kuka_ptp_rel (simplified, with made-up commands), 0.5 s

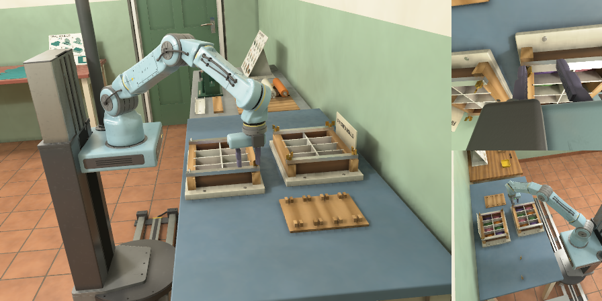R joints 41 55 -10 61 -13 77 11, 524 -470 99, 0 1 -100, -99 -12 0, 44. Torso joints 530. Base. Camera 403 -1569 603, 3 92 -39, 100 -6 -7

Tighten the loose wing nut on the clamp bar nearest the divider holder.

PTP_REL {A1 -2.47, A2 -3.95, A3 -0.20, A4 8.61, A5 1.85, A6 -5.93, A7 3.20}
